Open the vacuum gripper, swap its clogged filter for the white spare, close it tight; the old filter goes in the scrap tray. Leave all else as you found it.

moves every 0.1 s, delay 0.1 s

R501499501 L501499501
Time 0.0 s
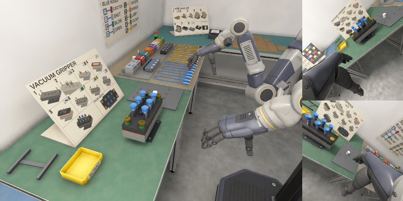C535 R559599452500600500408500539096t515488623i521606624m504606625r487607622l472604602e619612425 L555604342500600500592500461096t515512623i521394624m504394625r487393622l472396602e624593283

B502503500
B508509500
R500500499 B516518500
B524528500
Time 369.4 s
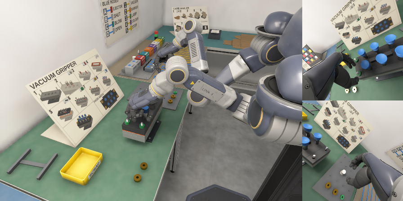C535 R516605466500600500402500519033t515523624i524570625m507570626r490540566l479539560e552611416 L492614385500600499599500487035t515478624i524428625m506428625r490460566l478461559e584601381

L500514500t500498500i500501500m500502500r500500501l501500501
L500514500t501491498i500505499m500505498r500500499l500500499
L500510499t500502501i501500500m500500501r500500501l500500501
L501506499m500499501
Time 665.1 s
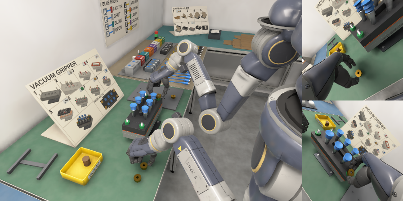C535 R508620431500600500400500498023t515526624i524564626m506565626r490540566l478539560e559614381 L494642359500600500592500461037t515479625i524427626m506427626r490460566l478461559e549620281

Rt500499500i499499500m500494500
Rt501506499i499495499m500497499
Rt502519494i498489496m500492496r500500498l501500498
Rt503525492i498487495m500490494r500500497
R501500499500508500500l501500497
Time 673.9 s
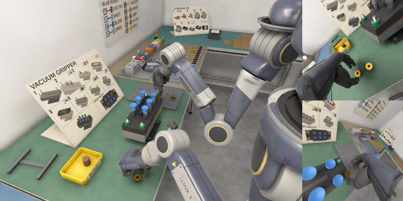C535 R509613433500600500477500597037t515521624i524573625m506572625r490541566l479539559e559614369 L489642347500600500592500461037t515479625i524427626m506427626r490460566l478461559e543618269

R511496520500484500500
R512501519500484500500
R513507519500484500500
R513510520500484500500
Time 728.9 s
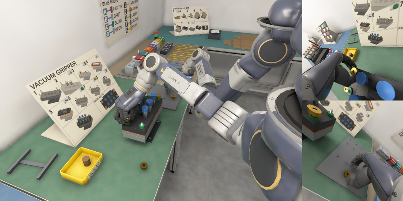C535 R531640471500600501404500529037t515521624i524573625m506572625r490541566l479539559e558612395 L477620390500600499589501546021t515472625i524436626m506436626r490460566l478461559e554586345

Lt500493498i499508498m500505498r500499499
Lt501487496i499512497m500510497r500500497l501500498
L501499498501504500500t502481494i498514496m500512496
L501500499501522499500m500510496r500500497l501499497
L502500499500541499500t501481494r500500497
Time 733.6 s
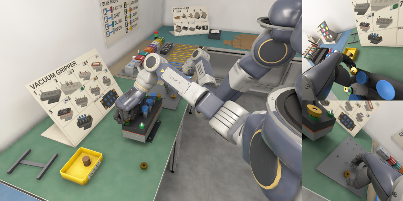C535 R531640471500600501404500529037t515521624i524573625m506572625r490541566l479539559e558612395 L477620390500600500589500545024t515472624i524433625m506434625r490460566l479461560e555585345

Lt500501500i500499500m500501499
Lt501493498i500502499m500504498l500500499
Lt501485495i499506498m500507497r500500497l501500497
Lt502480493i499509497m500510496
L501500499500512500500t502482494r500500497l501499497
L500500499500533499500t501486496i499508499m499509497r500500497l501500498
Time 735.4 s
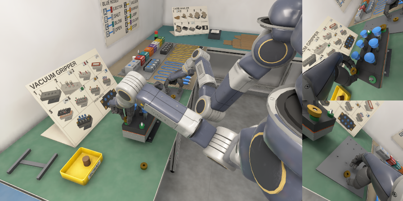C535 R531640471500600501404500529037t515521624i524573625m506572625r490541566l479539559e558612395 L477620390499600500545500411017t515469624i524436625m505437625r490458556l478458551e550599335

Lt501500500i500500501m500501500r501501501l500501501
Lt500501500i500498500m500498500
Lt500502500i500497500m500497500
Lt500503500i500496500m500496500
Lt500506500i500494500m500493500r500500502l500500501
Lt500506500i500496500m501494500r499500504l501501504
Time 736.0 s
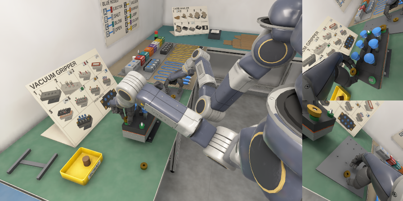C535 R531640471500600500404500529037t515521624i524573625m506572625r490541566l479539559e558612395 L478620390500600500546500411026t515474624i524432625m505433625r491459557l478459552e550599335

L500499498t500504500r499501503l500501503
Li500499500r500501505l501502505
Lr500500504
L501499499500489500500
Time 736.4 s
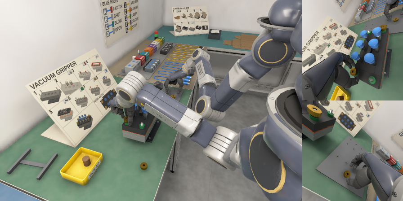C535 R531640471500600501404500529037t515521624i524573625m506572625r490541566l479539559e558612395 L477620390500600500546500411035t515478624i524429625m506428625r490460563l479461557e550599335

L501500499500468500500r500500502l500500502
L501500498500453500500r500500502e526495500
L501499498500449500500
L501499499500449501500
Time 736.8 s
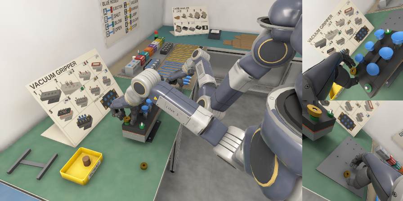C535 R531640471500600501404500529037t515521624i524573625m506572625r490541566l479539559e558612395 L478620390501600500584499445035t515479624i524428625m506428625r490460566l479461560e557598334

L500499500500449501500
L500499500500449501500
L499498499499448500500
L499498498499460501500
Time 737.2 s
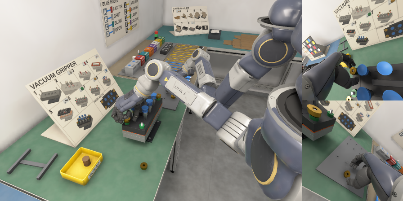C535 R531640471500600501404500529037t515521624i524573625m506572625r490541566l479539559e558612395 L478620390501600500598499520035t515479624i524428625m506428625r490460566l479461560e560591340

L500498498499481501500
L501499498
hold
hold
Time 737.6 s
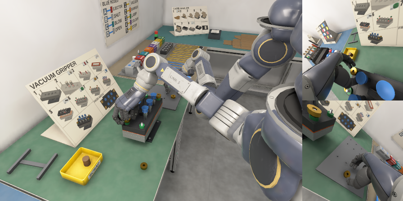C535 R531640471500600501404500529037t515521624i524573625m506572625r490541566l479539559e558612395 L477620390500600499589500546035t515479624i524428625m506428625r490460566l479461560e555585346

Lt500495500i500504500m500505500
hold
Li500504500m500505500
Lt500496500i500504500m500505500
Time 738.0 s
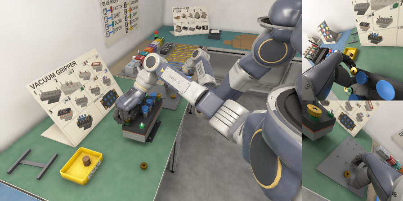C535 R531640471500600500404500529037t515521624i524573625m506572625r490541566l479539559e558612395 L477620390500600499589500546027t515474624i524432625m506432625r490460566l479461560e555585346

Lt500496500i500504500m500505500
Lt500496500i500504500m500505500
Lt500499500i500499500m500499500
Lt500494498i499502499m500503498r500500499l500500499
Lt501486496i499506498m500507497r500500497l500500497
Lt502481494i499510497m500510496l501500497
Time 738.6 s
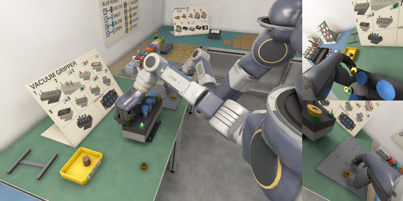C535 R531640471500600501404500529037t515521624i524573625m506572625r490541566l479539559e558612395 L477620390500600499589500546021t515471624i524434625m506435625r490460566l479461559e555585346

L501499499501512500500m500510496r500500497
L501500499501533500500r500500497l501499497e516517486
L501500499500546500500r500500497
L501500499500550500500r500500497l500500498
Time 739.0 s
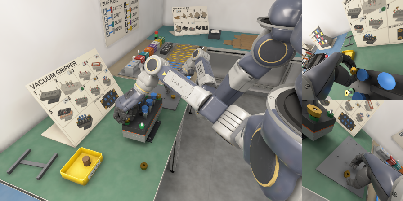C535 R531640471500600500404500529037t515521624i524573625m506572625r490541566l479539559e558612395 L477620390500600500597500523018t516469624i524436625m506437625r490460562l479461556e559589343

L501500500500551500500i498509498r500500497l500500498
L501500500500552500500
L501500500501552500500
L501500500501551500500t501483494r500499498l500499499e476504501
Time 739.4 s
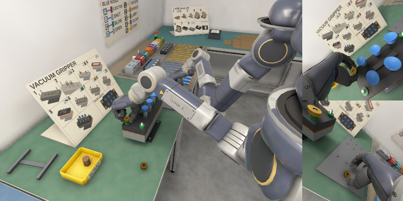C535 R531640471500600501404500529037t515521624i524573625m506572625r490541566l479539559e558612395 L477620390500600499586499449018t516469624i524436625m506437625r490460558l479460553e559597335

L502500500501540500500
L502500500501519500500
L502500500500505500500r499499499l500499499
hold
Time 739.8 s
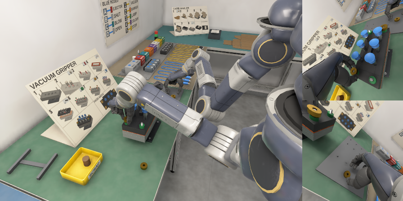C535 R531640471500600501404500529037t515521624i524573625m506572625r490541566l479539559e558612395 L477620390499600500546500411018t515470624i523437625m506437625r490459557l479459552e551598336

hold
Lt501491498i499504499m500504499
Lt501500500i500500501m500501500
Lt500501500i500498500m500499500r501500500
Lt500502500i500497500m500497500
L502500499t500503500i500496500m500496500
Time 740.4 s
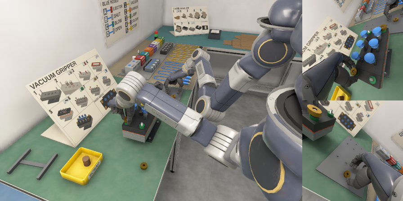C535 R531640471500600501404500529037t515521624i524573625m506572625r490541566l479539559e558612395 L477620390499600500545500411022t515472624i524435625m506436625r490458556l478458551e551598336

Lt500506500i500494500m500493500r500501502l500501502
Lr500503503l501503503
Lr499501506l500502505
hold
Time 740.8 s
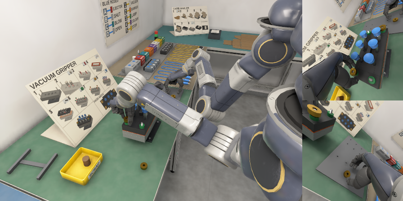C535 R531640471500600500404500529037t515521624i524573625m506572625r490541566l479539559e558612395 L478620390499600500545500411034t515478624i523429625m506429625r491461559l479461554e551598336

Li500499500r500500503l500500502
L500499499500488500500r500500502l500500502
L500500499500467500500r500500502
L501500498500454500500r500500502l500500502e526494500
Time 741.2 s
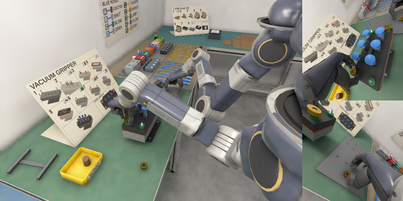C535 R531640471500600501404500529037t515521624i524573625m506572625r490541566l479539559e558612395 L477620390500600499558500419035t515478624i524428625m506428625r490460563l478461557e552598335

L501498499500450500500r500500502
L501498500500449501500l501500502
L500499499500448501500
L500499499500448501500
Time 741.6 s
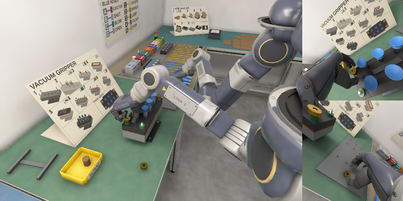C535 R531640471500600501404500529037t515521624i524573625m506572625r490541566l479539559e558612395 L478620390501600500598499481035t515478624i524428625m506428625r490460566l479461559e561594337

L500498499499449501500
L499497498499460501500
L499497498500481501500
hold
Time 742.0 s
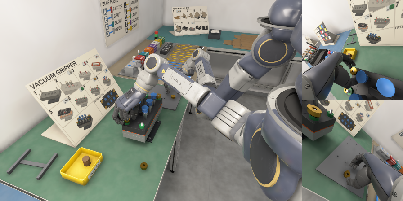C535 R531640472500600501404500529037t515521624i524573625m506572625r490541566l479539559e558612395 L477620390500600500590501545035t515478624i524428625m506428625r490460566l479461560e556585345

hold
hold
hold
Lt500496500i500504500m500504500
Li500505500m500505500
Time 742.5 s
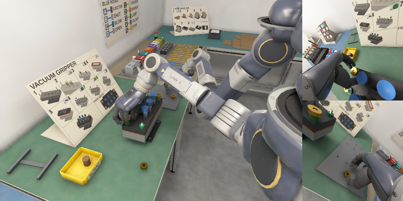C535 R531640471500600501404500529037t515521624i524573625m506572625r490541566l479539559e558612395 L477620390500600500589501545035t515478624i524428625m506428625r490460566l479461560e556584346

Lt500496500i500505500m500505500
Lt500497500i500505500m500505500
Lt500497500i500505500m500505500
L501500499t500497500i500505500m500505500
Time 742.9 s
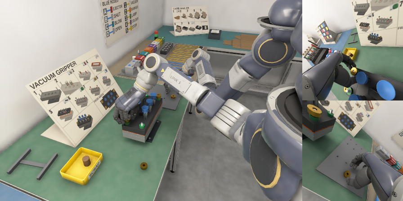C535 R531640471500600501404500529037t515521624i524573625m506572625r490541566l479539559e558612395 L477620390500600500589500545025t515474624i524434625m506434625r490460566l479461560e556584346

Lt500496500i500500499m501500500
Lt500498499i500503499m500502499
Lt501491498i499506499m500505498r500499498l500500498
Lt502484495i498511497m499510496r500500497l500500497
L501500499500503500500t502482495i498511497m500511496r500500497
L501500499500521499500i498512497r500500497l501500497e511509492
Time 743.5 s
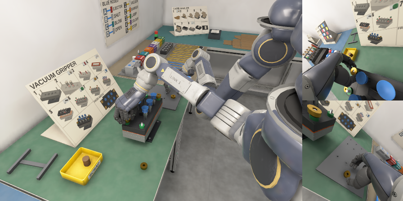C535 R531640471500600501404500529037t515521624i524573625m506572625r490541566l479539559e558612395 L477620390500600500589501545018t515470624i524437625m506437625r490460564l479461558e556584346

L501500499500541499500r500500497
L502500499500550500500t502482494r500500497l501499498
L502501499500552500500i498511496r500500497l500500498
L501501499500552500500
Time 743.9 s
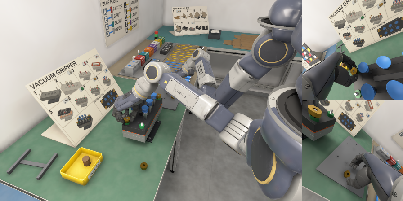C535 R531640471500600501404500529037t515521624i524573625m506572625r490541566l479539559e558612395 L477620390500600499599500486018t515470624i524437626m506437625r490460560l480460555e561591340

L501501500501552500500t501483495r500499497l500500498
L502500499501552500500e480506499
L502500499501548500500
L502500499501530500500r499499499l500499499
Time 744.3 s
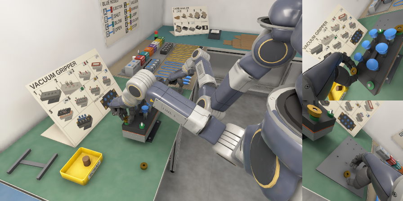C535 R531640471500600501404500529037t515521624i524573625m506572625r490541566l479539559e558612395 L477620390500600499560500420018t515470624i524437625m506437625r490459557l479460552e556597336

hold
L502500499500502500500
Lt502482494r500498499l500499499
Lt502486496i499508498m500507497r500499499
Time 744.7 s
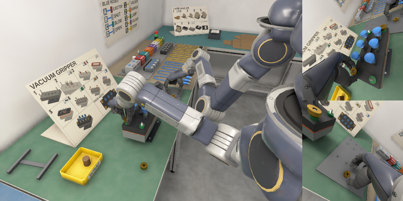C535 R531640471500600501404500529037t515521624i524573625m506572625r490541566l479539559e558612395 L477620390499600500545500411018t514470624i524437625m506437625r490458556l478459552e552597336

Lt501495499i500503499m500503499r500501500l501500500
Lt500501500i500499500m500499500l500501501
Lt500502500i500498500m500498500
Lt500503500i499497500m500497500
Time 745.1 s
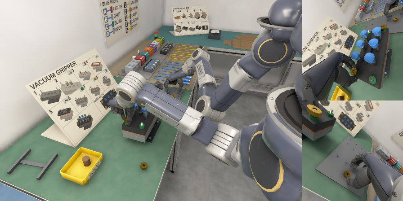C535 R531640471500600501404500529037t515521624i524573625m506572625r490541566l479539559e558612395 L477620390499600500545500411021t514472624i524436626m506436625r490459556l478459552e552597336

Lt500504500i500496500m500496500
Lt501506500i500493500m500493500r500501502l501501502
Lt501504500r500501506l501501505
Lm500497500l501501505
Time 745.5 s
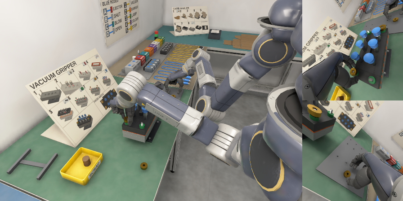C535 R531640471500600500404500529037t515521624i524573625m506572625r490541566l479539559e558612395 L478620390499600500545500411032t514477624i524430625m506429626r490460558l478460553e552597336

hold
L500499498500496500500r500500502l500500502
L500500499500478500500r500500502l500500502
L501500499500459500500r500500502e525496499
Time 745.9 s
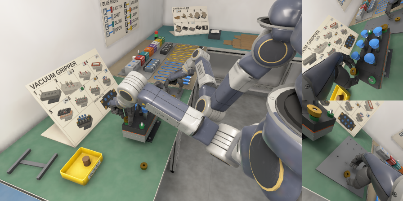C535 R531640471500600501404500529037t515521624i524573625m506572625r490541566l479539559e558612395 L477620390500600500552500414035t515478624i524428625m506428626r490460563l479461558e552597336

L502499499500451500500r500500502l500500502
L501498500500449500500r500500502
L500499500500448501500
L500499499500449501500
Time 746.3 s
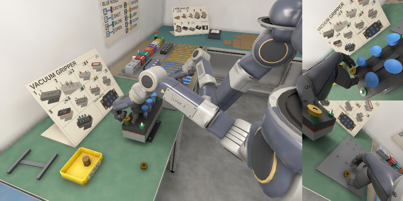C535 R531640471500600501404500529037t515521624i524573625m506572625r490541566l479539559e558612395 L478620390501600500596499472035t515478624i524428625m506428626r490460566l478461560e561594337

L500498499500449501500
L500498499499452501500
L500497499499470501500
hold
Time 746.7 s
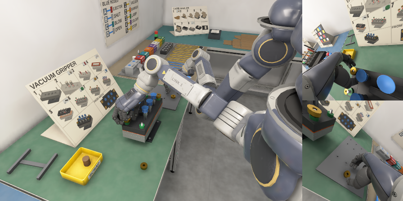C535 R531640471500600501404500529037t515521624i524573625m506572625r490541566l479539559e558612395 L477620390500600499591500542035t515478624i524428625m506428626r490460566l478461560e558585345

L501499498
hold
hold
hold
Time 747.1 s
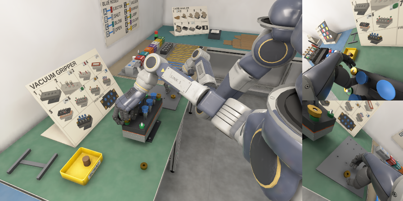C535 R531640471500600501404500529037t515521624i524573625m506572625r490541566l479539559e558612395 L477620390500600499589501545035t515478624i524428625m506428626r490460566l478461560e556584346

Lt500496500i500505500m500506500
hold
Lt500496500i500506500m500506500
Lt500496500i500506500m500506500
Li500506500m500506500
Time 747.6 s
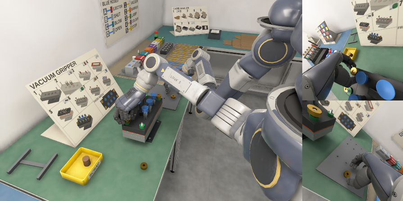C535 R531640471500600501404500529037t515521624i524573625m506572625r490541566l479539559e558612395 L477620390500600499589501545025t515474624i524434626m506434626r490460566l478461560e556584346

Lt500496500i500501499m500501499
Lt500501500i499502499m500502499
Lt501493499i499506499m500505498r500500499l501500499
Lt501486496i498510498m500510497r500500497l501500497
Lt502481494i498512496m499512495
L501500499500511500500r500500497l501500497e507503497
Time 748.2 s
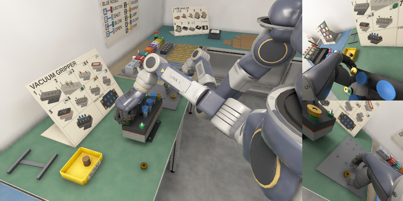C535 R531640471500600501404500529037t515521624i524573625m506572625r490541566l479539559e558612395 L477620390500600499589501545019t515471624i524437626m506437626r490460565l479461559e556584346

L501500499500532499500r500500497l501500497
L502500499501547499500
L502500499501551500500t501483494m500509496r500500497l500500498
L502500499500551501500
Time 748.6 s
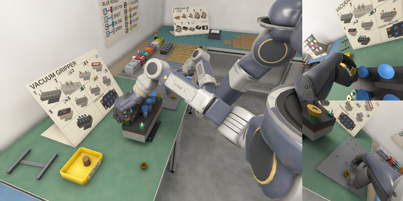C535 R531640471500600500404500529037t515521624i524573625m506572625r490541566l479539559e558612395 L477620390501600499600499505017t516470624i524437625m505438625r490460561l480461555e561589341

L502500500500551500500r500499497l500500498
L501500500501552500500e483508498
L501500499501552500500
L501499499501540500500t501483495r500499499l500499499
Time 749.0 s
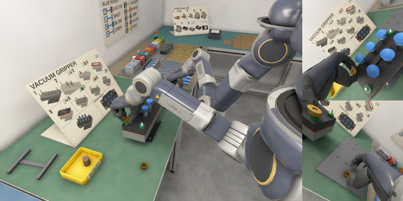C535 R531640471500600501404500529037t515521624i524573625m506572625r490541566l479539559e558612395 L477620390500600499574500433017t515470624i524437625m505438625r490460558l479461553e559596337

L501499499501519500500
hold
Lm501509497r500499499l500499499
L502500499500500500500
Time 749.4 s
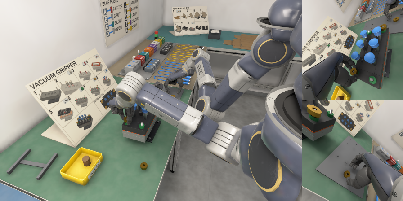C535 R531640471500600501404500529037t515521624i524573625m506572625r490541566l479539559e558612395 L477620390499600500545500411017t515470624i524438625m505438625r490459557l479460552e552596337

Lt500491498i499505499m500505499
Lt501500500i499500500m499501500r500501501l500501501
Lt501501500i500499500m499499499
L501500499t501502500i500497500m500498499
Lt501503500i500496500m500496500
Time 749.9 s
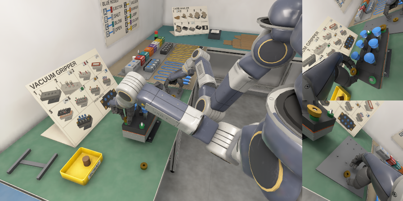C535 R531640471500600501404500529037t515521624i524573625m506572625r490541566l479539559e558612395 L477620390499600500545501411020t514472624i524436625m505437626r490459557l478460552e552596337

Lt500507500i500493500m500492500r500500502l501500502
Lt500505500m501492500r500500504
Lm501495500r500501504l500501505
Lm501499500r500502503
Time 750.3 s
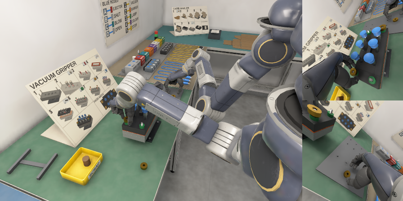C535 R531640471500600500404500529037t515521624i524573625m506572625r490541566l479539559e558612395 L478620390500600500545500411033t515478624i524430625m505429625r491459560l479460554e552596337

Li500499500r500501503l500500504
L501499498500488500500
L501499498500467500500e522497499
L501499499500454500500r500500502l500500501
